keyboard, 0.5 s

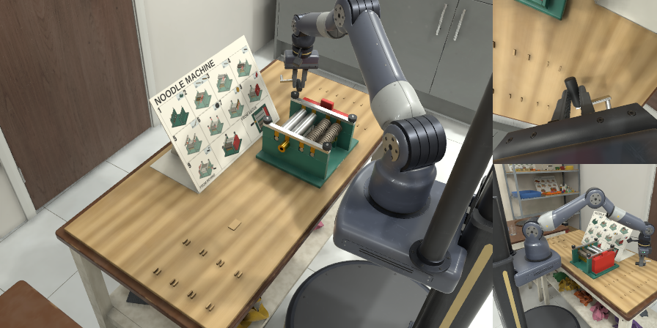R 192 975 1434, 0 100 0, -100 0 -3, 19. Base. Camera 1791, 1 69 73, 100 -1 0

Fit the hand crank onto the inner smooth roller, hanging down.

> a4 r115 s9 e6 x18
